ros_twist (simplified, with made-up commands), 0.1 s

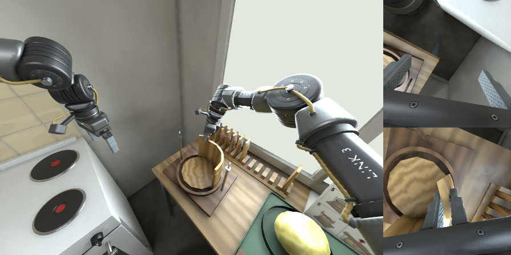R 661 -15 202, 2 26 -97, 99 -12 -1, 12. L 442 363 342, 0 0 -100, 41 91 0, 110. Base. Camera 136 8 683, 78 7 -62, 9 -100 0

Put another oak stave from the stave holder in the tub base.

right_twist: {linear: {x: 0.001, y: -0.001, z: -0.028}, angular: {x: 0.00, y: 0.00, z: 0.00}}
right_gripper: {position: 0.000}
left_twist: {linear: {x: 0.000, y: 0.000, z: 0.000}, angular: {x: 0.00, y: 0.00, z: 0.00}}
left_gripper: {position: 0.110}
cmd_vel: {linear: {x: 0.000, y: 0.000}, angular: {z: 0.00}}
